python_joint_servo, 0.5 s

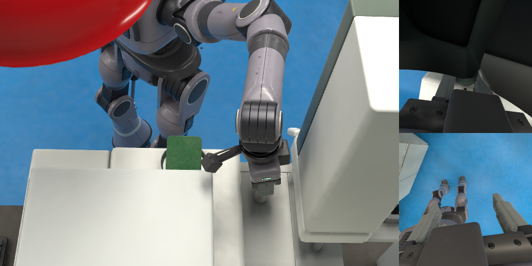R joints 138 44 -97 90 -54 115 -128, 376 -251 1308, 0 0 -100, 0 -100 0, 94. L joints -7 135 -11 50 126 -107 104, 285 656 1299, -13 11 -99, 63 78 0, 34. Torso joints 436. Camera 725 873 2243, -39 -34 -86, -71 71 4
right.servo_j([2.405, 0.764, -1.698, 1.565, -0.942, 2.010, -2.235])
right.gripper.move(0.094)
left.servo_j([-0.124, 2.351, -0.188, 0.880, 2.206, -1.870, 1.810])
left.gripper.move(0.034)
torso.move(0.436)

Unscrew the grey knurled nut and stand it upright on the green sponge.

right.servo_j([2.404, 0.762, -1.699, 1.565, -0.942, 2.009, -2.235])
left.servo_j([-0.357, 2.362, -0.228, 0.573, 2.386, -2.000, 2.365])
left.gripper.move(0.001)
